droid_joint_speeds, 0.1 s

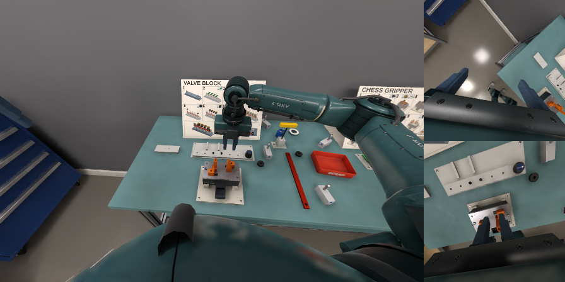R joints 81 38 -81 105 -96 95 -98, 443 -139 1018, 0 0 -100, -28 -96 0, 21. L joints -3 119 17 111 -69 81 -133, 403 400 1210, 24 8 -97, 34 -94 0, 110. Torso joints 465. Base. Head -10 45. Camera 109 -14 1396, 70 -12 -71, -17 -98 0

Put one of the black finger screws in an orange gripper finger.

[-0.04, -0.26, -0.05, -0.47, -0.10, -0.08, -0.09, 0.81, 0.00, 0.00, 0.00, 0.00, 0.00, 0.00, 0.00, 0.00, 0.000, 0.000, 0.000, 0.00, 0.00, 0.00]
